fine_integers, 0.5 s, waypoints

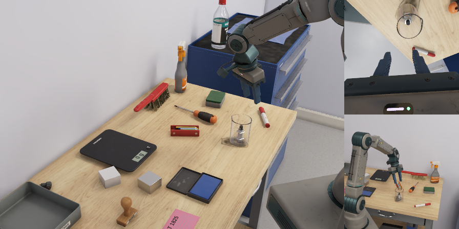R 456 154 194, 6 -30 -95, 97 23 -1, 44. Camera -600 745 821, 82 -25 -51, -27 -96 2
45571,15404,19419,17917,22622,-2921,4380

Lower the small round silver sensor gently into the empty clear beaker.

done
